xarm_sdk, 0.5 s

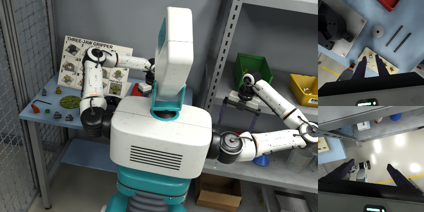R 349 -320 182, 0 0 -100, -34 -94 0, 128. L 499 104 78, 0 0 -100, 70 -71 -1, 34. Base. Camera -704 -26 969, 81 5 -58, 15 -98 12
right.set_servo_cartesian([349.3, -320.1, 181.7, 179.8, 0.2, -19.7])
right.set_gripper_position(850)
left.set_servo_cartesian([499.0, 104.4, 78.3, -179.7, 0.0, 44.5])
left.set_gripper_position(227)
base.move(0.0, 0.0, 0.0)

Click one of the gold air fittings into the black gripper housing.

right.set_servo_cartesian([349.2, -319.9, 181.9, 179.9, 0.2, -19.7])
left.set_servo_cartesian([498.7, 103.2, 67.0, -179.9, -0.1, 46.3])
